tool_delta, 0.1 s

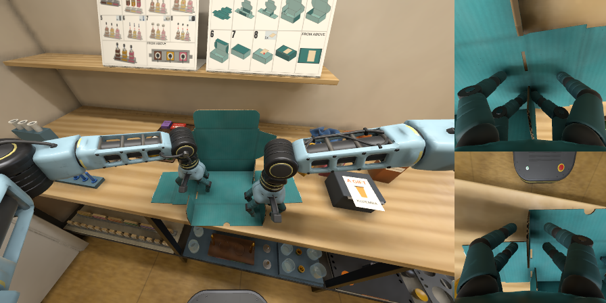R 109 454 228, -1 100 0, -100 -1 0, 41, tips 18 -28 131, 19 29 131, -19 29 131, -19 -29 131. L -115 478 335, 2 99 12, -99 0 14, 77, tips 19 48 131, 19 -44 131, -19 -7 130, -19 7 130. Base. Head 0 43. Camera 497, 0 68 73, 100 0 0

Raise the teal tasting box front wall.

R501499502501500500499t500500500i500499500m500499500r500501500 L502501514499500500501t500500501i500499501m500508497r500491496
